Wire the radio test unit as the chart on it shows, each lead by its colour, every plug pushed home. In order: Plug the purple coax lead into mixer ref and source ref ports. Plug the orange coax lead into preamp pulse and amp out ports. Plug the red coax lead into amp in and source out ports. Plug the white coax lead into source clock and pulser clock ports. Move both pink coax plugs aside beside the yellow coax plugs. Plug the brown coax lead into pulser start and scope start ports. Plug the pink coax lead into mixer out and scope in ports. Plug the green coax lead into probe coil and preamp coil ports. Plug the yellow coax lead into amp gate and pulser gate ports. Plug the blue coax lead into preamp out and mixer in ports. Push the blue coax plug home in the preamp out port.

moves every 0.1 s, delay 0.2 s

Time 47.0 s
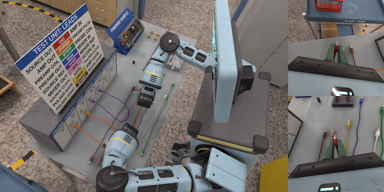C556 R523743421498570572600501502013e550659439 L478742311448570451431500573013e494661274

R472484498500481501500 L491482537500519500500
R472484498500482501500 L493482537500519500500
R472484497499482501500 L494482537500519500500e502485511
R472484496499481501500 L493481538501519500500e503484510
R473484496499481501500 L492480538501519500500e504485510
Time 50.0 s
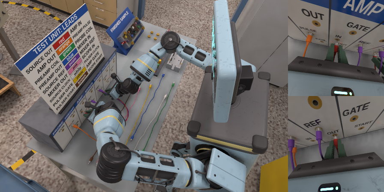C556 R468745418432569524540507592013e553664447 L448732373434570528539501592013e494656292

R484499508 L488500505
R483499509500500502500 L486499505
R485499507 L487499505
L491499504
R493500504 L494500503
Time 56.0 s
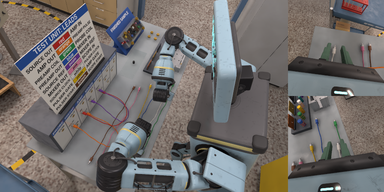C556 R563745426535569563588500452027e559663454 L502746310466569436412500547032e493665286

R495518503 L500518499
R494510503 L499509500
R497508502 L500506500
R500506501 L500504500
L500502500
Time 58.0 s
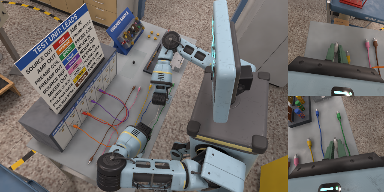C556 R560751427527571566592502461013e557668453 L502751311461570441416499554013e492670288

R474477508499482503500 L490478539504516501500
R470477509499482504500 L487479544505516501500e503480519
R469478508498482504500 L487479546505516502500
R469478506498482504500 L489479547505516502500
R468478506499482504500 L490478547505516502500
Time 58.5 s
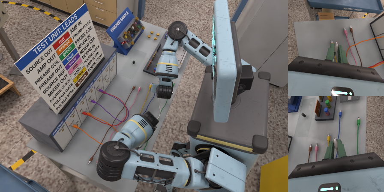C556 R548737431499573568599508492013e560654454 L498738330444573461435491576013e494659293

R468479506499482504500e517477510 L491479546505516502500
R468480507498482504500e519480510 L491478545505516502500
R469479508498482505500 L492477547505516502500
R470479508498482505500e524492520 L491478546505517502500
R470479507498481504500e526501524 L490479544505517502500
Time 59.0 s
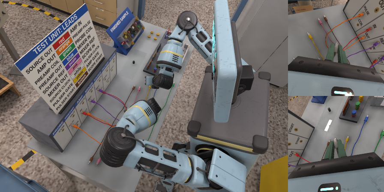C556 R531726434472574561596515525013e569642459 L493726355434574486461482590013e497650302

R469479506499482504500e524502521 L488479544505516502500
R469477505499482504500e524497517 L488478545505516502500
R468478504498482505500e522494512 L488478545506516502500
R468482503498482505500e519497511 L486481543506516502500
R468488501499482504500e512504509 L485488541505516501500
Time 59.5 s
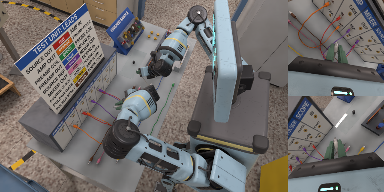C556 R514714438448572546580523555013e583640469 L488714379431571513490473596013e499645306

R467492499499482504500e509506509 L485494540505517502500
R466500496498482504500 L484502539505517502500
R464507493498482504500e497520506 L482507538505516502500e498507502
R464514492498483504500e491526505 L481513535505515501500e496519507
R464516492498485504500 L480515533504513501500
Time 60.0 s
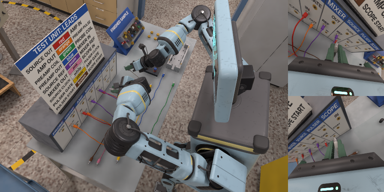C556 R497710438431568524556530577013e588642473 L481710401437567539519465592013e499646309

R468515494499488503500 L480517526503510501500
R473513497499493502500 L480514520502506501500
R480512500 L484512513
R487510501 L489509508501501500500
R493506501 L494506504
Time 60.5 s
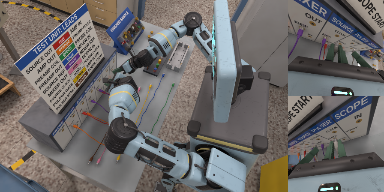C556 R480717436424565507537534586013e582651472 L471717416444564553536461584013e498656313

R497502500500500500500
hold
hold
hold
hold
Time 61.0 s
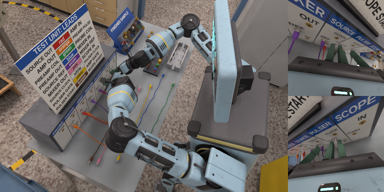C556 R477719437424565507537534586013e579653471 L469719418445563554537460584013e498659315

hold
R499500501 L497500500
R497499503 L495501500
R495499503 L494501501
R493500503 L493500502
R491500504 L491500502
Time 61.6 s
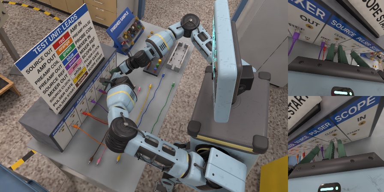C556 R476719437424565507537534586013e578653471 L468719418445563554537460584013e498659315

R490501504 L490500502
R489500506 L489499503
R487499506 L487499503
R488499506 L488499503
L491499502
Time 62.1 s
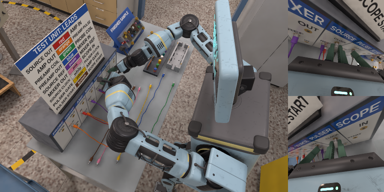C556 R473719439425565506537534586013e577653469 L465719419445564554537460584013e499660317

R496499503 L497499500
R500499502 L500500498
R500499501 L501500498
hold
hold
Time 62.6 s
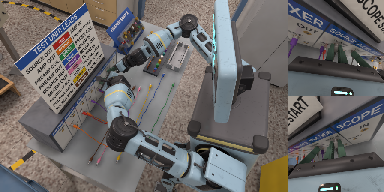C556 R472719439425566506537534586013e576653469 L464719420445563555537460584013e499660317

R501499501
R502499501
hold
R503499500
hold
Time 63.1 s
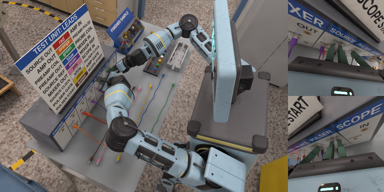C556 R472719439424565506537534586013e577653470 L464719420445563555537460584013e499660316

hold
R501499500500500500500
hold
hold
hold
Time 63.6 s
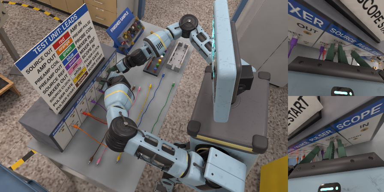C556 R472719439424565506537534586013e577654470 L464719420445563555537460584013e499660316

R500500500
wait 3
R500500500500500500514 L501500498500499500515
R500500500500500500509 L501500498500499500509
hold
hold
R503498500 L501499499
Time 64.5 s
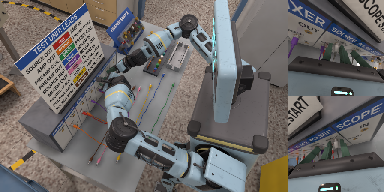C556 R472719439424565506537534586021e577654470 L464719419444563554536460584022e499660316

R513492499500501500500 L507493493
R523485498500503499500 L514486487499498499500
R532481498501509498500 L522481481497491499500
R536481498502515497500 L526481476496485498500
R535487499502518496500e504484497 L524487471495482497500
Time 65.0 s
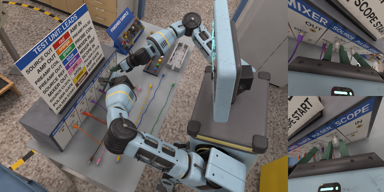C556 R479715438425565509540534585022e580652472 L468715415443564552534460585022e498657313

R533495501502519495500e499485494 L517495466494481497500
R530504504502519495500e494491492 L509504462494480498500
R528509506502519495500 L504510459494480498500
R527513506502519495500 L500514457494480497500
R526517506502519495478 L498517455494481497510
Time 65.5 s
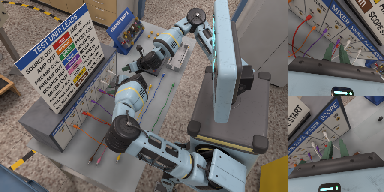C556 R497711438437570534568527568022e583645471 L477712397433570525502468595022e500649312

R525518507502519495500 L497519454495481498500e497503492
R526518507502519495500 L497520454495480498500
R527517507502519496500 L497518453494480497500
R526517506502519496500 L497517452494481497500
R526517505502519495500 L497517453495481498500
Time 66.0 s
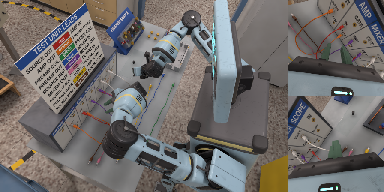C556 R511720442459573555589519541000e577646467 L475721373432573494467478592032e498650308

R525517504502519495500 L498517453495481498500
R523518504502519495500e486510490 L498517453494481497500
R519518503502519495500 L497516455494481497500
R512517502502519496500 L498516457495481498500
R505518502502519496500 L499517460495481498500
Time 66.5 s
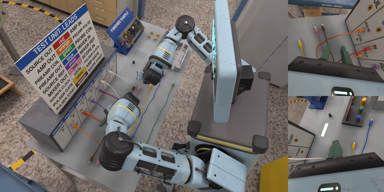C556 R524729444487573567599510508000e570652464 L473730348443574464436488576032e495655300

R499518503502519495500 L500517461494481498500
R494517503502519495500 L500518462494481497500e498511490
R493515502502517496500 L499515466496483498500
R493513501501514497500 L498511470496486498500
R496510501501509498500 L499507479497490499500
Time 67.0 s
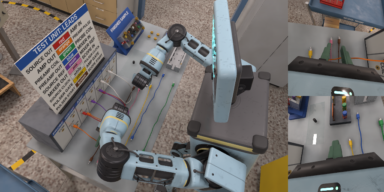C556 R525738445517571569596502473000e562661458 L471739327463571440414498550032e493661293

R497506500501505499500 L500504487498494499500
R499502500500502500500
L500500498500499500500
hold
hold
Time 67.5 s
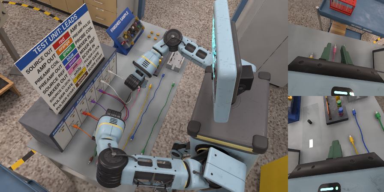C556 R523742445528569567592500461000e558666454 L471742319473569433408501539032e493664289

R499504497500498500500 L498504500
R498509494500495500500 L496510499
R497515490500492500500 L497516497500499500500
R496518487500491500500 L498519496
R497517487500494500500 L499518497
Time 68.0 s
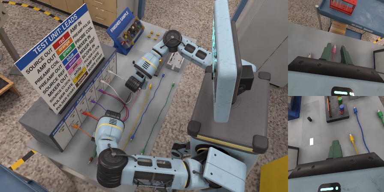C556 R522745444525569568594500466000e557667453 L470745318473569433408501538032e493665289

R497513490500498500532 L499513500
R498507495 L500507501
hold
hold
hold
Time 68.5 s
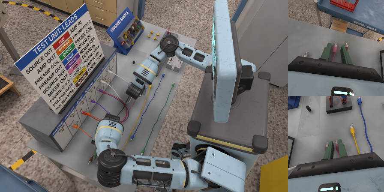C556 R521751439520569569596500472023e554672449 L469751318473569433407501537032e493670291

hold
R500500499 L500501500
R500503498 L499504499
R500507497 L499507499
R500509498 L500509500
R500510499 L501509501
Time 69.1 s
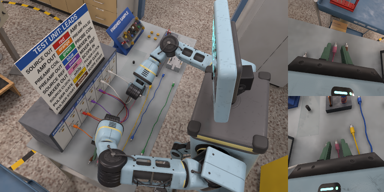C556 R521752438520569569596500472032e554672448 L469752317473569433407500537032e493671291

R500509500 L500507501
R500506500 L499505501
hold
R500501500
hold
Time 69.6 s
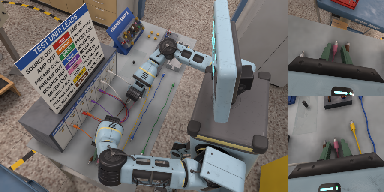C556 R521756438520569569596500472032e553675447 L469756318473569433407501537032e493673292

R500501500500500500468 L500500500500500500468
hold
hold
hold
hold
hold
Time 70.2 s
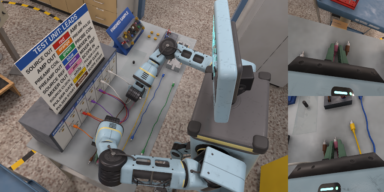C556 R521756438520569570596500472013e553675447 L469756317473569433407500537013e493673292

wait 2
R505493499 L505492498
R512485498 L513484496
R525481496500502500500 L525481497
R538483495500504500500 L537484498
R546487496500505500500 L546488501499501500500
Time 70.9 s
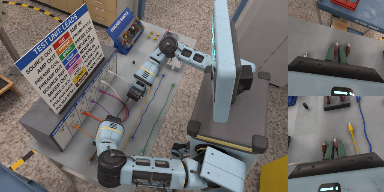C556 R523753437520569569596500473012e554673449 L471753317473570433407500538013e492671290

R550491496500506499500e511493516 L551491504e500495506
R548496496500507499500 L550495503
R542503497500506499500 L545500501500500499500
R530515498500504499500 L534514499
R519524498 L522526497500500500500
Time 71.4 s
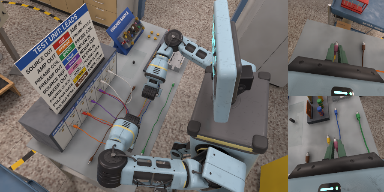C556 R546747434525570567593500464012e560668457 L495747317472569433408500539013e493668290

R509522499500501500500 L511524497
R503514499 L504515499
R501507500
L500502500
hold
